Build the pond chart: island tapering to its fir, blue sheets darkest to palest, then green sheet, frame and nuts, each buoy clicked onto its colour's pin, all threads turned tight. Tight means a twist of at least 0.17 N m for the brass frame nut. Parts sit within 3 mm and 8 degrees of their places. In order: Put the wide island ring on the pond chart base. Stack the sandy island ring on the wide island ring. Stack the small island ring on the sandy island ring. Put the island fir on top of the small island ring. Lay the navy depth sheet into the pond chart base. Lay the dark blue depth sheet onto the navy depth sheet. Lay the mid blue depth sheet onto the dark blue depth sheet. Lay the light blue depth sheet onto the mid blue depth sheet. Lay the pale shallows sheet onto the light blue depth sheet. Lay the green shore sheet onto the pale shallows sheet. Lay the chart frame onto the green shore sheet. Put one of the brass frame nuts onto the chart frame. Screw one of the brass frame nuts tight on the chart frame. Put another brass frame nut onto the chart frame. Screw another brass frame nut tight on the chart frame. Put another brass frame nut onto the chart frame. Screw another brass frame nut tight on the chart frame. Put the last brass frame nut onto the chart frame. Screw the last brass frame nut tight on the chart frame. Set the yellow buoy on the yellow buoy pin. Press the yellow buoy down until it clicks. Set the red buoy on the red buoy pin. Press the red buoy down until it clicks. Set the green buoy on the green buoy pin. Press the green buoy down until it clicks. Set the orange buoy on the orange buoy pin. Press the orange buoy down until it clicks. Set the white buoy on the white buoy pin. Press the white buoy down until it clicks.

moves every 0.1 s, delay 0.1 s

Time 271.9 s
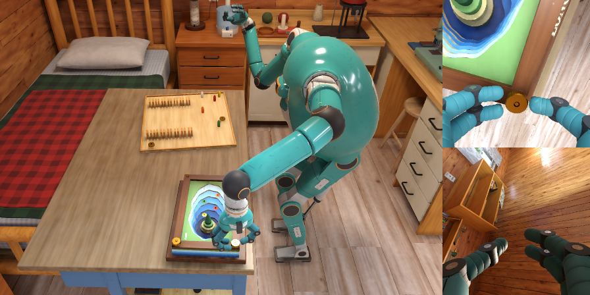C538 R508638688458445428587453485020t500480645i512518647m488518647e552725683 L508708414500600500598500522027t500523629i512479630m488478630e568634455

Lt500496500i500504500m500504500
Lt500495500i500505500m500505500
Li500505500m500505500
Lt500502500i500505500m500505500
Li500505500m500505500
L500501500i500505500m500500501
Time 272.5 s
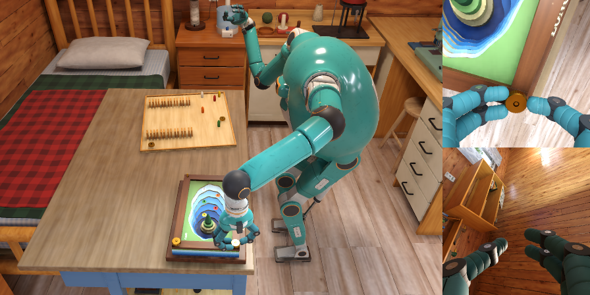C538 R508638688458445428587453485020t500480645i512518647m488518647e552725683 L508708414500600500598500522020t500521630i512484631m488484631e568634455

Lt500498499i500500499m500500499
Lt500495499i500501499m500501499
Lt500495498m500502498
L500500500t500497499i500502499m500502499
Lm500503499
hold
Lt500496499i500504499m500504499
L500500500500504500500
L500500500500523500500
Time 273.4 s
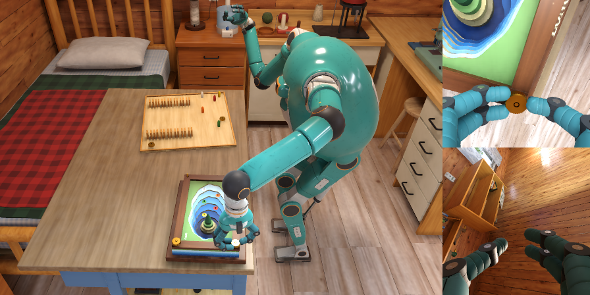C538 R508638688458445428587453485020t500480645i512518647m488518647e552725683 L508709414500600500598500521017t500520629i512486630m488485630e568634455

L500500500500543501500i500504498
L500500500500552501500t500495498
L500500500500554500500m500504498
L500500500501555500500i500504498
L500500500501554500500
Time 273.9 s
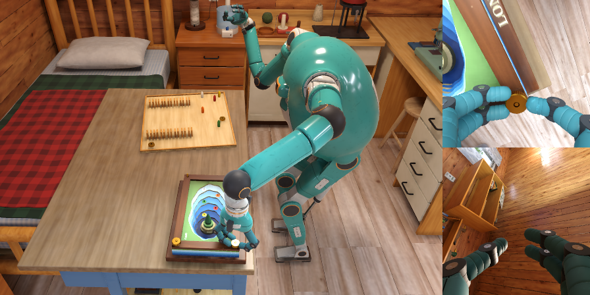C538 R508638688458445428587453485020t500480645i512518647m488518647e552725683 L508709414500600500581500442017t500519629i512486630m488485630e568633455

L500500500500554500500
L499500500500555500500
L499500500500555500500
L499500500501554500500
L499500500501555500500
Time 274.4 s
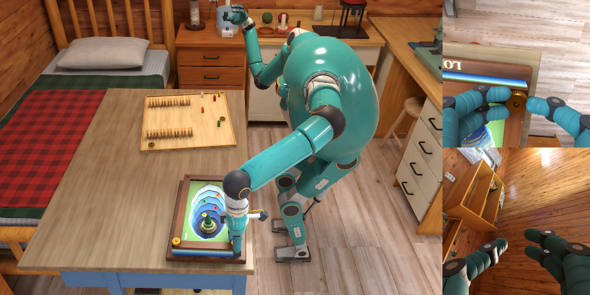C538 R508638688458445428587453485020t500480645i512518647m488518647e552725683 L508709414500600499493500400017t500519629i512486630m488486630e568634455

L499500500501555500500
L499500500500555500500
L499500501500554501500
L500500501501554501500
L500500501501554500500
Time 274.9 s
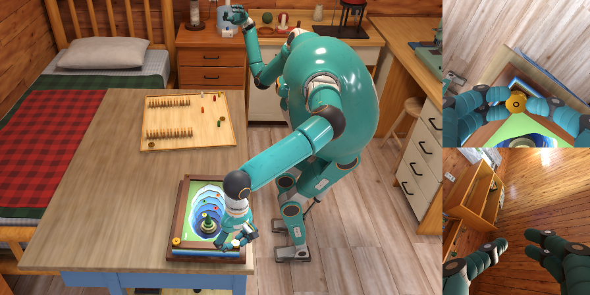C538 R508638688458445428587453485020t500480645i512518647m488518647e552725683 L508709414500600500411500454016t500519629i512486630m488485630e568634455

L499500501500555500500
L499500501500554500500
L500499501501554500500
L500500501501554500500
L500500501500554500500
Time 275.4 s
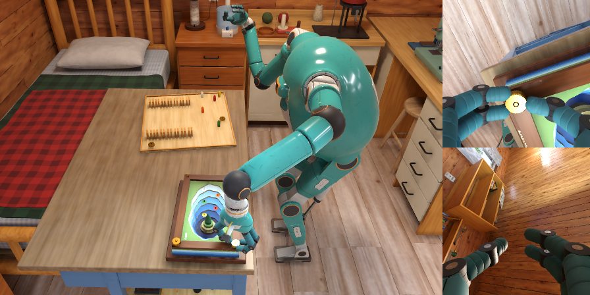C538 R508638688458445428587453485020t500480645i512518647m488518647e552725683 L508709414500600500414500552016t500519629i512486630m488485631e568634455

L500499501500554500500
L500499501501555500500
L500500500501554500500
L500500500500554500500
L500499501500554500500t500496498i500504498m500504498
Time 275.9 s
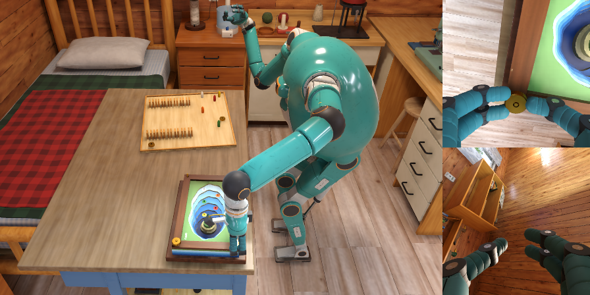C538 R508638688458445428587453485020t500480645i512518647m488518647e552725683 L508709414500600500499500600016t500519629i512486630m488485631e568634455

L500499500501555500500t500499500i500501500m500501500
L500499500501548500500t500501500i500499500m500499500
L500499500500509500500t500502500i500498500m500498500
L500499500499469500500t500503500i500496500m500497500
L500499500499450500500t500504500i500495500m500496500
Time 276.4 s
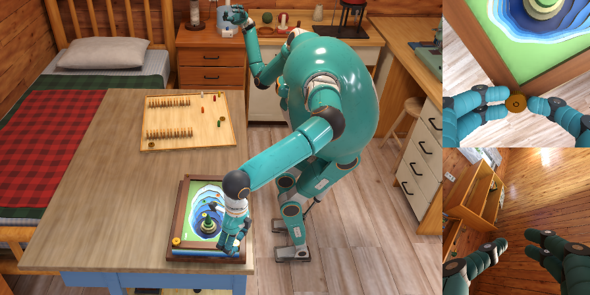C538 R508638688458445428587453485020t500480645i512518647m488518647e552725683 L508708414500600500553500585020t500521630i512484631m488483631e568634455

L500499500499446500500t500505500i500493500m500494500
L500500500500446500500t500502500
L500500500500445500500
L500500500499446500500t500499500
L500500500499446500500
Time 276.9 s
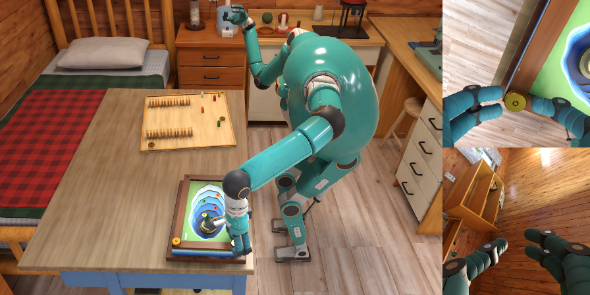C538 R508638688458445428587453485020t500480645i512518647m488518647e552725683 L508708414500600500456500590031t500525630i512477631m488477631e568634455

L500500500500446500500
L500500500500446500500
L500500500499446500500
L500500500499446500500
L500500500500446500500
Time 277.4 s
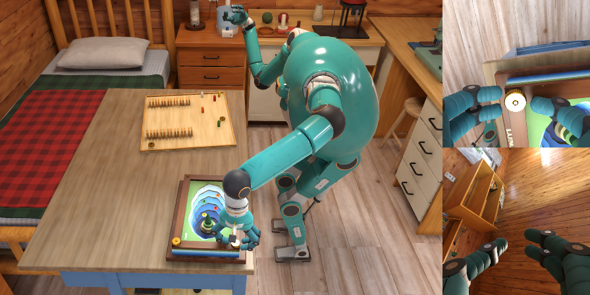C538 R508638688458445428587453485020t500480645i512518647m488518647e552725683 L508708414500600499401500510030t500524630i512477631m488477631e568633455

L500500500500446500500
L500500500500446499500
L500500500500446499500
L501501500499446500500
L500500500499446500500
